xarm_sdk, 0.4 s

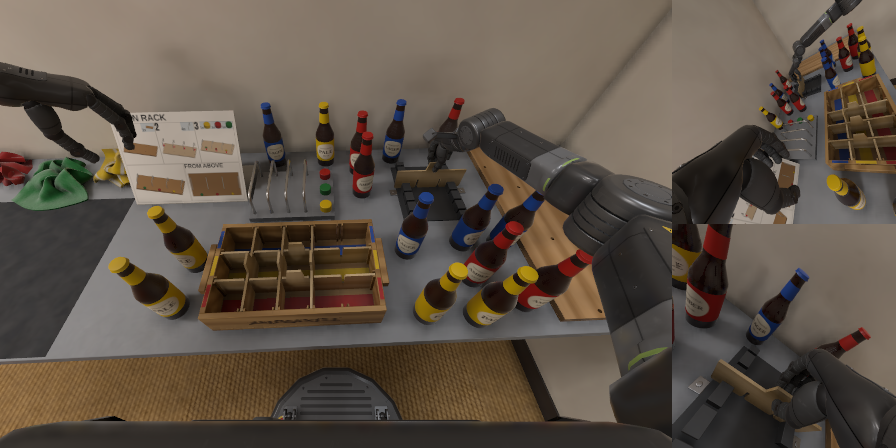R 696 -294 897, 4 0 -100, 100 5 4, 13, tips 15 33 125, 21 61 126, 4 61 126, -12 62 122, -28 64 109. L 443 380 1144, 5 -7 -100, -57 82 -9, 40, tips 15 -19 125, 21 -74 125, 4 -74 126, -13 -75 122, -28 -76 110. Base. Head 0 52. Camera 76 1 1415, 61 0 -79, 0 -100 0
right.set_servo_cartesian([695.9, -293.7, 897.5, 177.8, 0.3, 93.1])
right.set_gripper_position(118)
right.move_thumb(15.4, 32.7, 124.6)
right.move_index(21.4, 61.1, 125.7)
right.move_middle(4.4, 60.9, 125.5)
right.move_ring(-12.3, 61.6, 121.8)
right.move_little(-27.7, 63.8, 109.3)
left.set_servo_cartesian([442.9, 380.3, 1144.2, -175.0, -0.2, -145.3])
left.set_gripper_position(354)
left.move_thumb(15.2, -19.2, 124.5)
left.move_index(21.3, -74.4, 125.5)
left.move_middle(4.0, -74.0, 125.6)
left.move_ring(-12.6, -74.5, 121.6)
left.move_little(-27.8, -76.2, 109.5)
base.move(0.0, 0.0, 0.0)
head.move(0.0, 51.5)

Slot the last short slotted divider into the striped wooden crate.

right.set_servo_cartesian([696.0, -293.3, 896.4, 177.8, 0.4, 93.1])
right.set_gripper_position(20)
right.move_thumb(15.4, 38.1, 124.4)
right.move_index(20.9, 55.3, 125.1)
right.move_middle(4.4, 55.7, 125.3)
right.move_ring(-12.3, 55.4, 121.8)
right.move_little(-27.8, 57.6, 109.3)
left.set_servo_cartesian([443.1, 380.4, 1144.1, -175.0, -0.2, -145.3])
left.set_gripper_position(355)
left.move_thumb(15.5, -19.6, 124.5)
left.move_middle(4.0, -74.0, 125.5)
left.move_ring(-12.6, -74.6, 121.6)
left.move_little(-27.8, -75.6, 109.5)
head.move(-0.1, 51.6)
